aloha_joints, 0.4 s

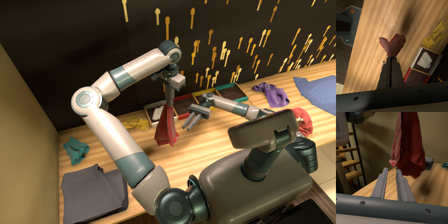R joints 52 33 -63 79 145 -82 -79, 523 -35 186, -52 85 -5, 84 50 -21, 22. L joints 110 24 -79 104 113 -103 -158, 518 68 422, 0 0 -100, 88 47 0, 2. Torso joints 735. Base. Camera -118 326 1097, 63 -25 -73, -37 -93 -1
[1.921, 0.427, -1.387, 1.812, 1.968, -1.802, -2.764, 0.01, 0.910, 0.568, -1.094, 1.381, 2.539, -1.434, -1.382, 0.17, 0.735, 0.000, 0.000, 0.000]

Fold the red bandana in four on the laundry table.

[1.922, 0.427, -1.387, 1.811, 1.968, -1.803, -2.765, 0.00, 0.855, 0.572, -1.094, 1.512, 2.522, -1.281, -1.104, 0.17, 0.734, 0.000, 0.000, 0.000]
